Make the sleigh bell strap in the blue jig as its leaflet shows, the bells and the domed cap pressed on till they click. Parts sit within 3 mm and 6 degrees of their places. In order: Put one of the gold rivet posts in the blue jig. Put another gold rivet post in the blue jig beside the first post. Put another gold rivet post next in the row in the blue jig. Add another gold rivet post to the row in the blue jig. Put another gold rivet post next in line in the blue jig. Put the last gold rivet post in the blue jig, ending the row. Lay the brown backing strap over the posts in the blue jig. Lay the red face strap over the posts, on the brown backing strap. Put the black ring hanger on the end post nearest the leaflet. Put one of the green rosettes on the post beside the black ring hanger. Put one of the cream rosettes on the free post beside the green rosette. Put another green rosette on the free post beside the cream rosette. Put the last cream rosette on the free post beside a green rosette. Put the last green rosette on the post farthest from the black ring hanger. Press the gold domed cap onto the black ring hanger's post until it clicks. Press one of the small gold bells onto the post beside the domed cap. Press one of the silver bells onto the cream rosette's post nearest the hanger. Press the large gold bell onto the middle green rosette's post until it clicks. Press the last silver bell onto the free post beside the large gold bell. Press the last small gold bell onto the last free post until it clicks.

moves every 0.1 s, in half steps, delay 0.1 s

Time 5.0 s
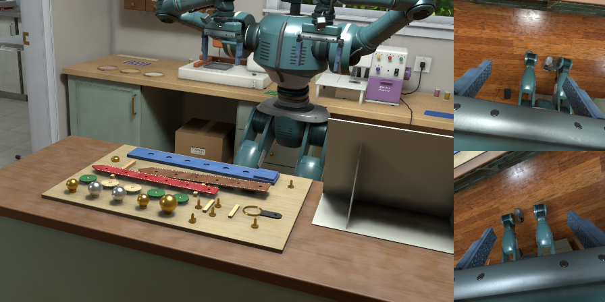C520 R499568650501600498411501545110e449534701 L572565623500600504411498545110e647511637

hold
B502500503
B507499512
B514499525
B521499538
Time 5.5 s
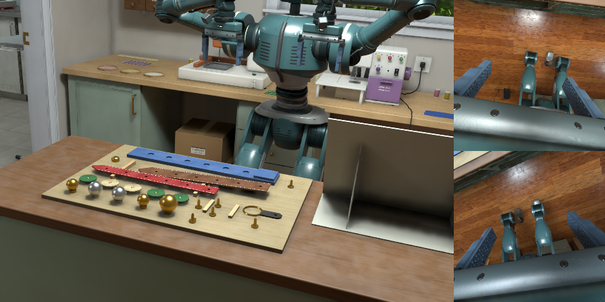C520 R500568647501600498410502543110e449534699 L573565622500600504410498543110e647511637

B527499549
B533498559
B538498567
B541499573
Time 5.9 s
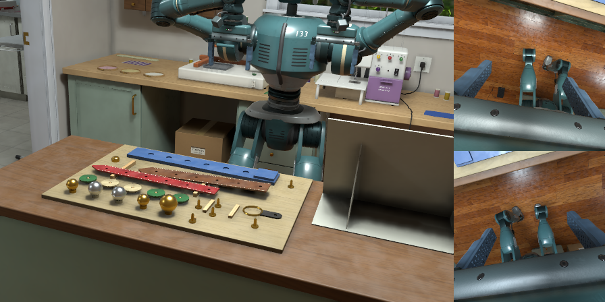C520 R507568627501600498404501529110e449534674 L583565614499600503404498529110e654511639

B543499577
B544499580
B544499580
B543499577
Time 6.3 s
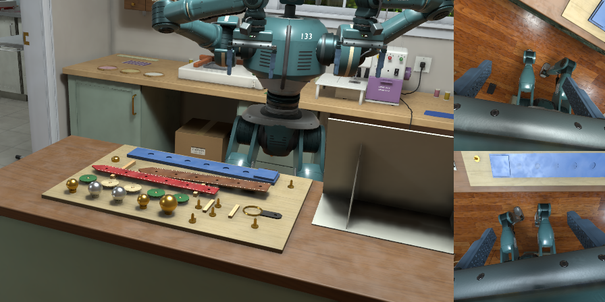C520 R523568599501600499400501507110e455534633 L601565603498600503400498507110e663511644

B541499573
B537499567
B532499558
B526499548
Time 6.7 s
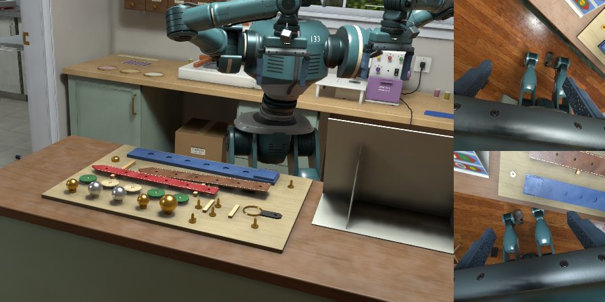C520 R543568578502600499401501486110e471534595 L618565598497600503401498486110e671511651

B520499536
B513499524
B506499512
hold
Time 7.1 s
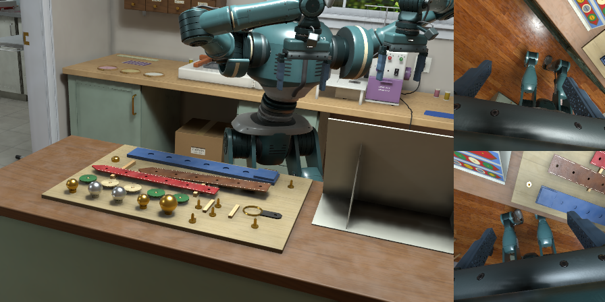C520 R554568569502600499403501477110e482534577 L627565596497600503403498476110e675511655

hold
hold
hold
R500506500500508500460e497488505
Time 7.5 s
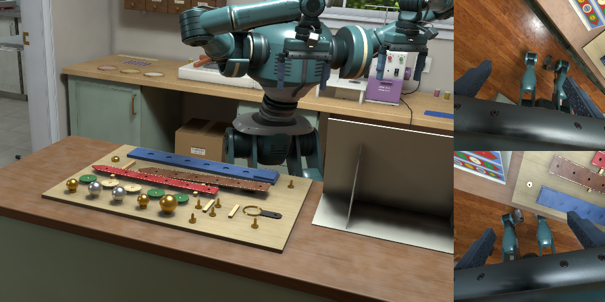C520 R554568570502600499403501476110e482534577 L626565597497600503403498476110e675511655

R498514500500518500460e492482508
R499524498500532500460e492490506
R500534494500544500460e493500502
R498542491500554500460
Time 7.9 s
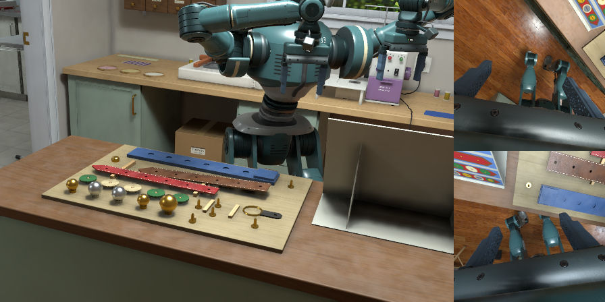C520 R554572569501600499400501493084e481531578 L626565597497600503403498476110e675511655

R498546493500560500460
R499548496500560500460
R500548494500560500461
R500548494500560500500
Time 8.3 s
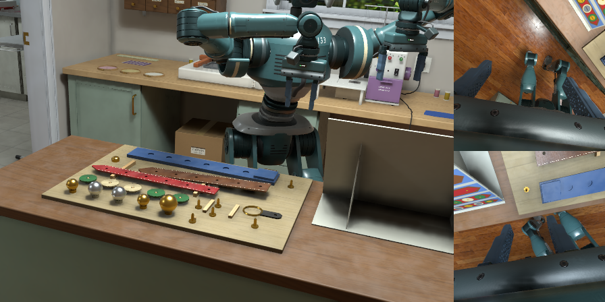C520 R554581568500600498406501534048e480534577 L626565597497600503403498476110e675511655

R498550493500560500500
R497552495500560500500
R498552493498560500500
R500552494498558500500
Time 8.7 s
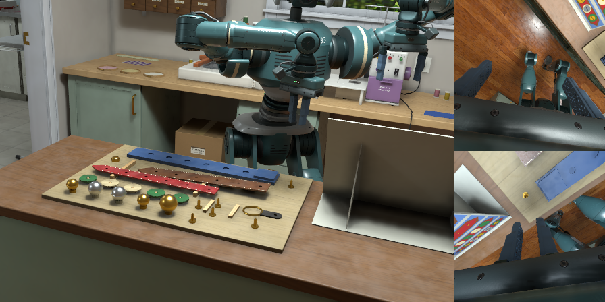C520 R554592567499600498430501571023e479537577 L626565597497600503403498476110e675511655

R500552494500558498500
R500554494500558498500
R498560493500558500500
R497564495500556500500
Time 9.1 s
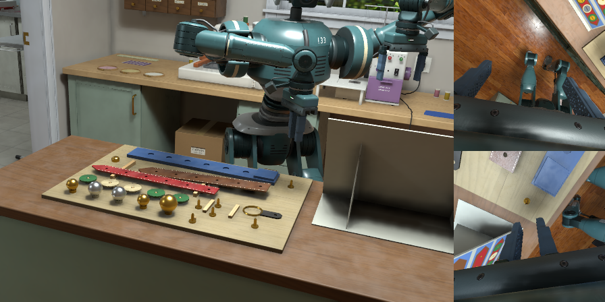C520 R554603565499600498465501594023e479541576 L626565597497600503403498476110e675511655

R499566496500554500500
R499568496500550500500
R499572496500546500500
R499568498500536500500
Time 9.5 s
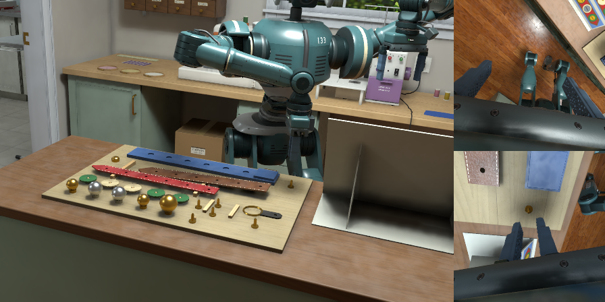C520 R554617564498600499502501600023e480547574 L627565597497600503403498476110e675511655

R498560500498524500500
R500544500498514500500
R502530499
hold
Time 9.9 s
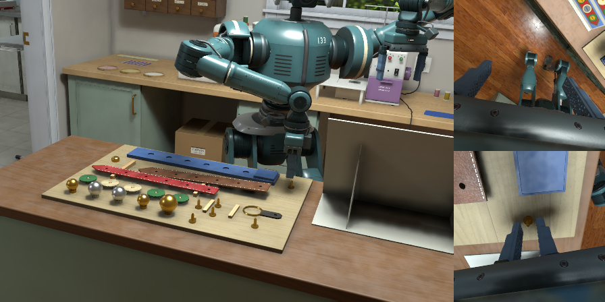C520 R554629563498600499519501598023e481554573 L626565597497600503403498476110e675511655

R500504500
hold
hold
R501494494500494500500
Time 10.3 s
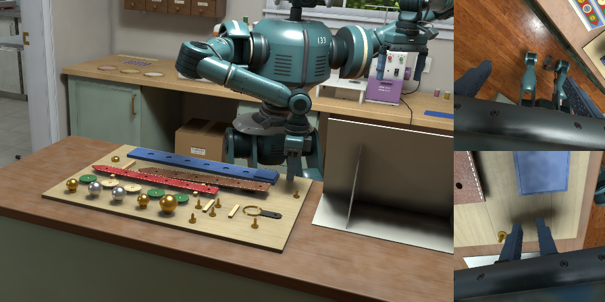C520 R554630563498600499519502598023e482554573 L626565597497600503403498476110e675511655

R501490488500486500500
R503490480500472500500
R503492472500460500500
R505492464500452500500
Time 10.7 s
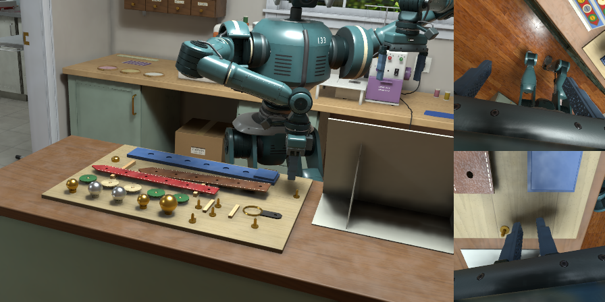C520 R554628560499600498504502600023e482554573 L626565597497600503403498476110e675511655

R504494460500446500500
R504498460500444500500e513494497
R503502462500446500500e516500496
R504504466500454500500e516504496
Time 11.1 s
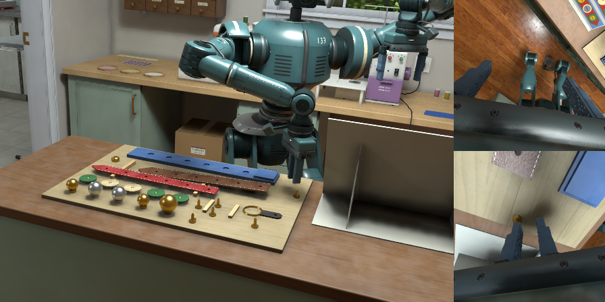C520 R555627552499600498467501594023e484554572 L626565597497600503403498476110e675511655

R503508472500464500500
R500512482500474500500
R500508490498484500500
R501506496
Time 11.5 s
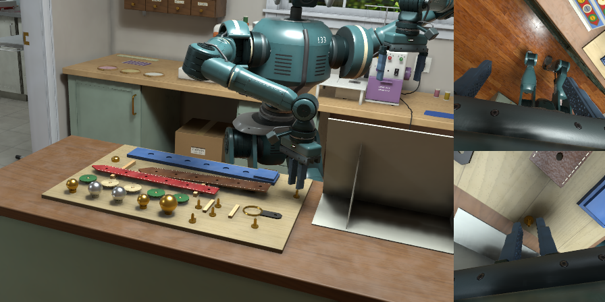C520 R555629548500600498445501584023e486555572 L627565597497600503403498476110e675511655

R500502498
hold
hold
R501514502502500500500
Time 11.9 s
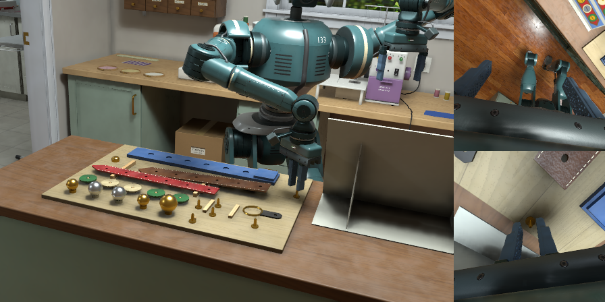C520 R555629547500600498444502583023e487555572 L627565597497600503403498476110e675511655

R505526503
R503530503
R502522500500500500478
R500512500
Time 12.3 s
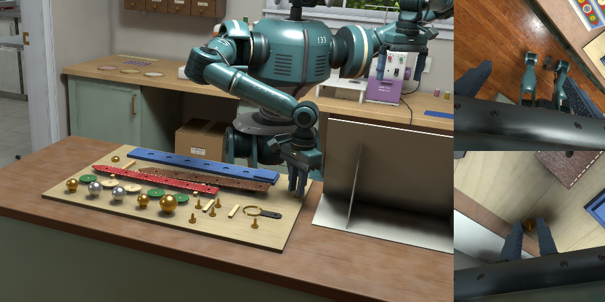C520 R556634548499600499444501583023e488557571 L627565597497600503403498476110e675511655

hold
hold
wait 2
R500498500
R500486500
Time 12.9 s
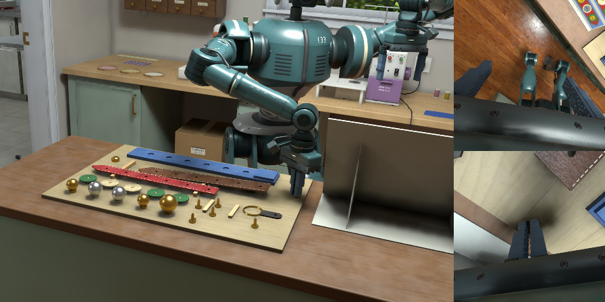C520 R556635548499600499444501583006e488558571 L627565597497600503403498476110e675511655

R495474503500502500500
R479468519500514500500
R459470539500530500500
R443476556500544500500
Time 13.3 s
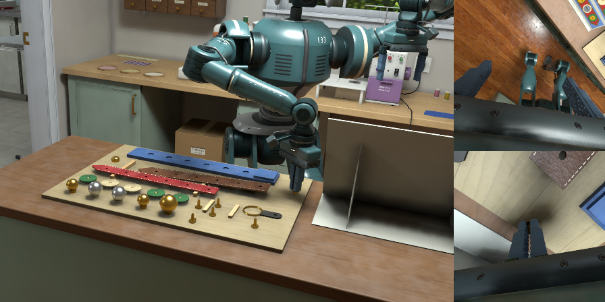C520 R554631549499600498447501585006e485556572 L627565597497600503403498476110e675511655

R433484564500554500500
R427490570502558500500
R424494572502558500500e422490540
R424498572501556502500
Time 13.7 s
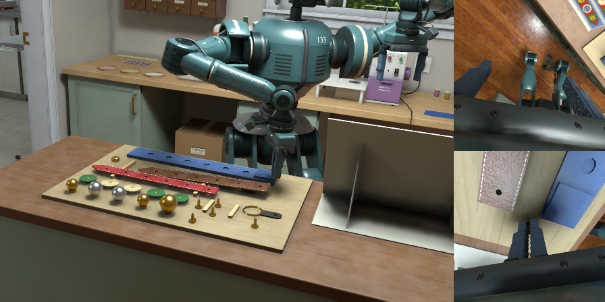C520 R541627562499600498481502598006e469553578 L627565597497600503403498476110e675511655

R427502570500556502500
R437508561500548500500
R453510548502538500500
R470514530502524500500
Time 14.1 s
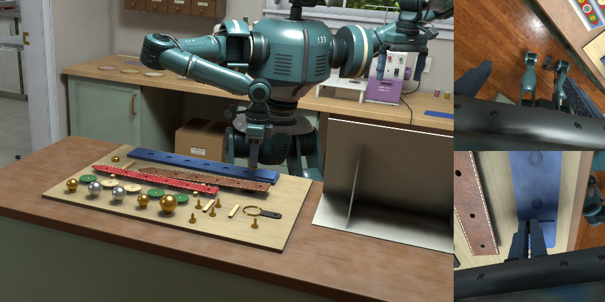C520 R527627576499600498519502598006e454553588 L626565597497600503403498476110e675511655

R484514516500514500500
R492510506500506500500
hold
R500500500
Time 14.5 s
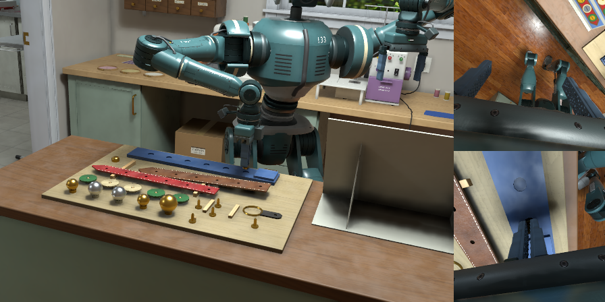C520 R522630580499600499531501595006e450555592 L627565597497600503403498476110e675511655

hold
R502500500
R502506499
R500512498
R500516498
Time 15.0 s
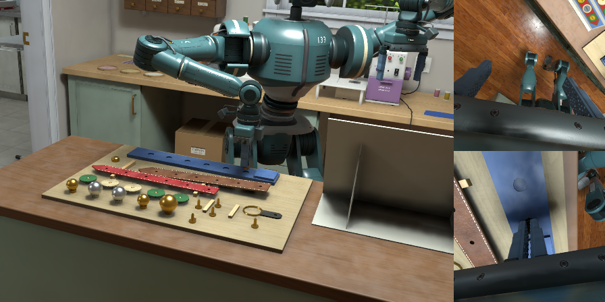C520 R522630580498600499531501595006e450555592 L626565597497600503403498476110e675511655

R500516498
R500514500
R498512500
R498508500
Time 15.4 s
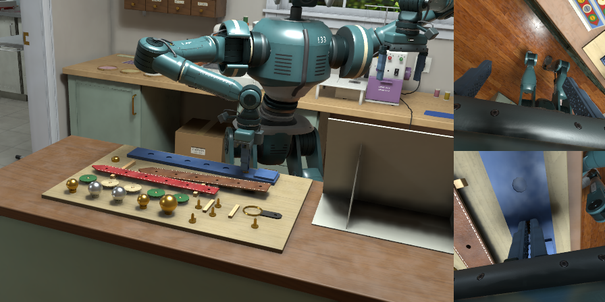C520 R522633580498600499531501595006e451556591 L627565597497600503403498476110e675511655

hold
hold
R500508500501500502517
hold
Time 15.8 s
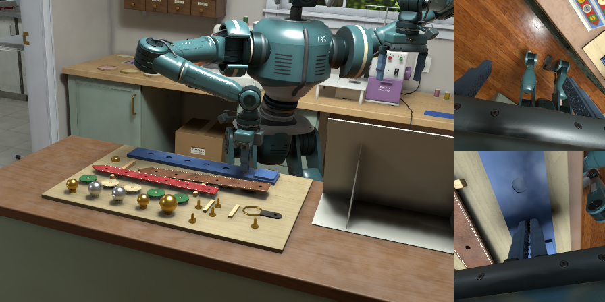C520 R522633580499600499531501595006e451557591 L627565597497600503403498476110e675511655

R500504500500500500500
hold
R500496500
R500478500
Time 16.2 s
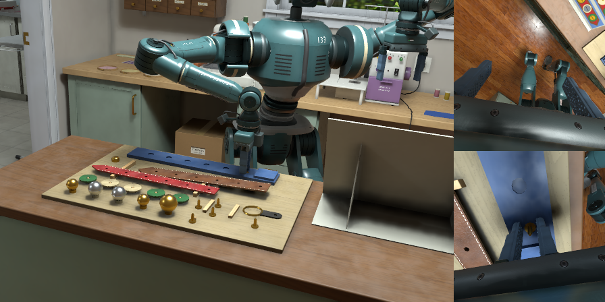C520 R522634580498600499531501595023e451557591 L626565597497600503403498476110e675511655

R499458496
R502452467e504476499
R506458434e513474489
R505472404e526482480
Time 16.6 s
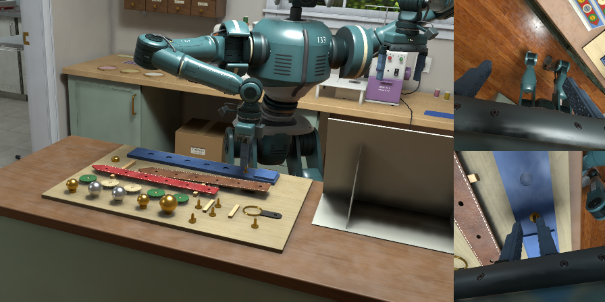C520 R523626575498600499531502595023e450554591 L626565597497600503403498476110e675511655

R503482389
R504490386
R508492385
R508498386
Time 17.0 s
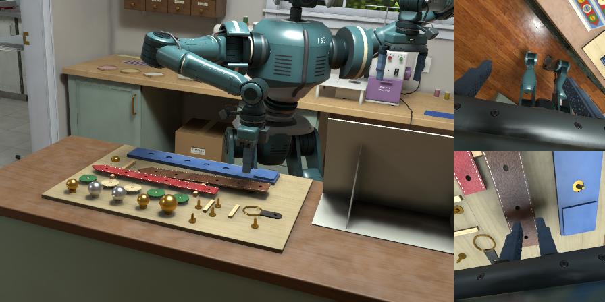C520 R523623553498600500531501595023e456551586 L626565597497600503403498476110e675511655

R506500386
R504506386e560504466
R504510386
R501514387
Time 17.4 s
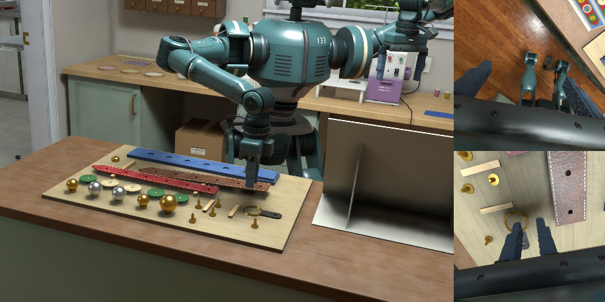C520 R525623529498600500531500595023e468553579 L626565597497600503403498476110e675511655

R502516391
R503520406
R506522427
R503524453
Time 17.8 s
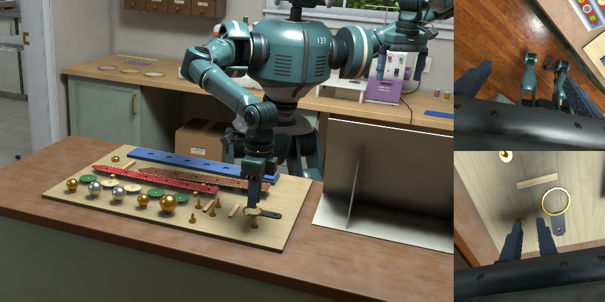C520 R525626508499600500531500595023e485557572 L627565597497600503403498476110e675511655

R502522476
R500514492
R500506498
hold
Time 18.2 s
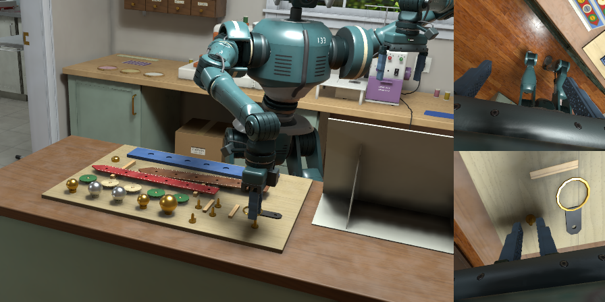C520 R526630503498600500531501595023e494562570 L626565597497600503403498476110e675511655

hold
R500514500
R500524500500502500500
R500526502
R500520500
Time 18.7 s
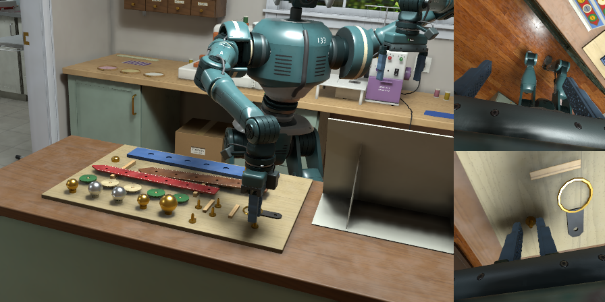C520 R526632503498600499532501595023e495563571 L626565597497600503403498476110e675511655

R500512500
R500504500
hold
R500500500500500500478
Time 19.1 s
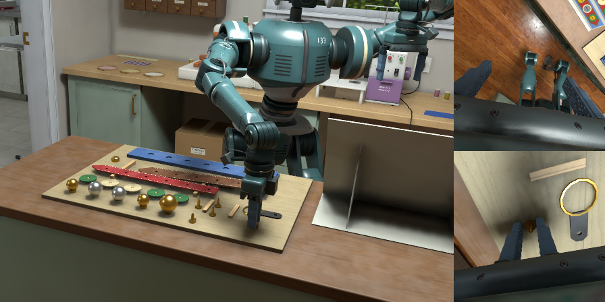C520 R526635503498600499532501595023e495564571 L627565597497600503403498476110e675511655

hold
hold
hold
hold
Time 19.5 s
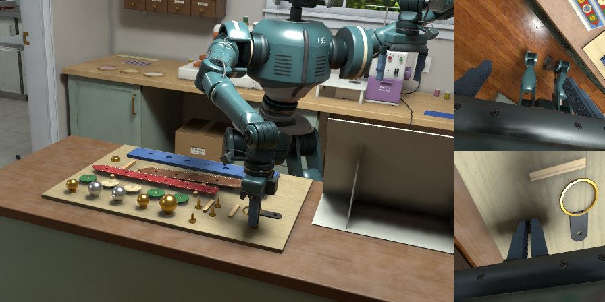C520 R526635503498600499532501595007e495564571 L627565597497600503403498476110e675511655

hold
R500496500
R500488502
R495478513
R489470534
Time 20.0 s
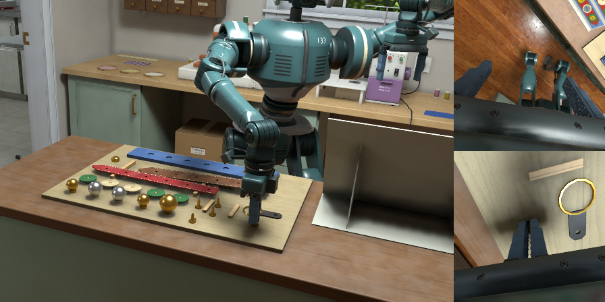C520 R526633504498600499532501595006e495564571 L627565597497600503403498476110e675511655

R484470562
R482472588
R478478604
R475484607e407472543
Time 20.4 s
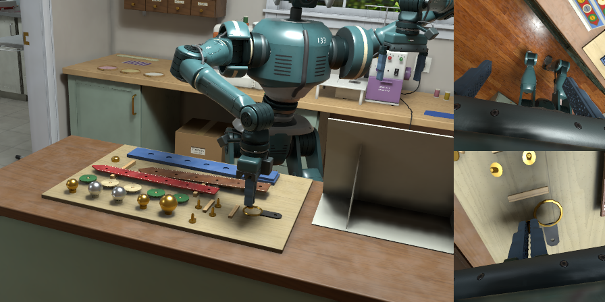C520 R522627518498600498532502595006e478557574 L626565597497600503403498476110e675511655

R475488607e419476544
R476492612
R476494612
R477496610
